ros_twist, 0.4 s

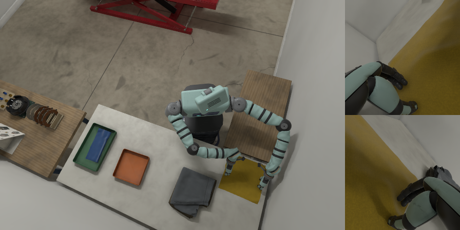R 510 139 13, 1 0 -100, 91 -42 1, 30, tips 12 16 105, 18 59 106, 4 58 105. L 611 353 12, 2 0 -100, -91 42 -2, 34, tips 13 -15 104, 18 -61 105, 3 -63 105. Base. Camera 631 -132 1580, -36 -7 -93, 5 99 -10

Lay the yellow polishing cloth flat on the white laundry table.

right_twist: {linear: {x: 0.001, y: 0.000, z: -0.001}, angular: {x: 0.00, y: 0.00, z: 0.00}}
right_gripper: {position: 0.003}
right_thumb: {thumb_x: 0.002, thumb_y: 0.028, thumb_z: -0.010}
right_index: {index_x: -0.003, index_y: -0.028, index_z: -0.008}
right_middle: {middle_x: 0.000, middle_y: -0.015, middle_z: -0.005}
left_twist: {linear: {x: 0.001, y: 0.000, z: -0.001}, angular: {x: 0.00, y: 0.00, z: 0.00}}
left_gripper: {position: 0.005}
left_thumb: {thumb_x: 0.002, thumb_y: -0.030, thumb_z: -0.007}
left_index: {index_x: 0.000, index_y: 0.023, index_z: -0.004}
left_middle: {middle_x: 0.000, middle_y: 0.018, middle_z: -0.003}
cmd_vel: {linear: {x: 0.000, y: 0.000}, angular: {z: 0.000}}
